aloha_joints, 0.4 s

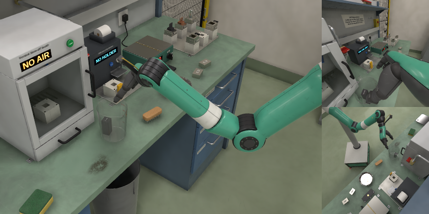R joints -74 32 97 -44 -99 95, 413 620 241, 26 51 -82, 89 -46 0, 67, tips 21 -1 154, 21 118 155, 9 54 93. Camera -631 689 973, 77 -15 -61, -17 -99 4
[-1.298, 0.553, 1.693, -0.764, -1.724, 1.652, 0.57, 0.021, -0.001, 0.154, 0.021, 0.118, 0.155, 0.009, 0.054, 0.093]

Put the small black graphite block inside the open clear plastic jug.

[-1.299, 0.549, 1.714, -0.767, -1.738, 1.641, 0.72, 0.021, -0.014, 0.152, 0.021, 0.129, 0.153, 0.009, 0.054, 0.093]
